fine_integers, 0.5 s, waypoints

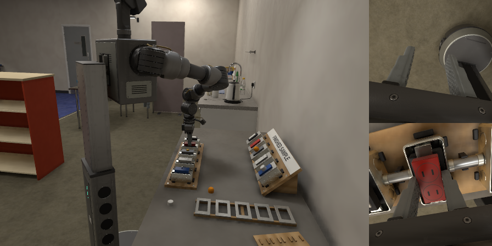R 415 -33 81, 4 -3 -100, -64 -77 0, 32. L 357 467 205, 0 0 -100, 2 -100 0, 45. Base. Camera -359 -1184 619, 51 81 -29, 85 -53 2
41490,-3323,8124,29390,-10577,839,3204,35698,46713,20529,-31410,-245,26,4502,0,0,0

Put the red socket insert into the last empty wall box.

41660,-3429,7724,29570,-10638,-41,2143,35628,46623,20575,-31424,-249,21,4502,0,0,6
